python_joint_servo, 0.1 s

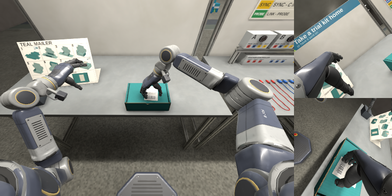R joints 20 86 -78 72 95 -82 -37, 516 -32 962, -1 -25 -97, 4 97 -25, 64, tips 15 7 125, 21 87 125, 4 87 125, -13 87 122, -27 89 109. L joints 55 34 -23 112 56 -69 -21, 541 321 1072, 65 -17 -74, -72 18 -67, 96, tips 15 13 123, 21 -106 124, 4 -106 125, -12 -106 121, -28 -102 104. Torso joints 542. Base. Head 0 49. Camera 112 1 1401, 66 0 -75, 0 -100 0
right.servo_j([0.355, 1.499, -1.362, 1.262, 1.665, -1.428, -0.639])
right.gripper.move(0.064)
right.move_thumb(0.015, 0.007, 0.125)
right.move_index(0.021, 0.087, 0.125)
right.move_middle(0.004, 0.087, 0.125)
right.move_ring(-0.013, 0.087, 0.122)
right.move_little(-0.027, 0.089, 0.109)
left.servo_j([0.966, 0.596, -0.407, 1.947, 0.980, -1.196, -0.369])
left.gripper.move(0.096)
left.move_thumb(0.015, 0.013, 0.123)
left.move_index(0.021, -0.106, 0.124)
left.move_middle(0.004, -0.106, 0.125)
left.move_ring(-0.012, -0.106, 0.121)
left.move_little(-0.028, -0.102, 0.104)
torso.move(0.542)
base.move(0.000, 0.000, 0.000)
head.move(0.001, 0.850)

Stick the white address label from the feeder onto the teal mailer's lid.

right.servo_j([0.352, 1.499, -1.365, 1.258, 1.666, -1.433, -0.639])
right.gripper.move(0.065)
right.move_index(0.021, 0.086, 0.125)
right.move_middle(0.005, 0.087, 0.126)
right.move_ring(-0.013, 0.086, 0.122)
left.servo_j([0.964, 0.596, -0.408, 1.949, 0.977, -1.195, -0.366])
left.move_ring(-0.012, -0.105, 0.122)
left.move_little(-0.028, -0.104, 0.102)
head.move(-0.001, 0.850)
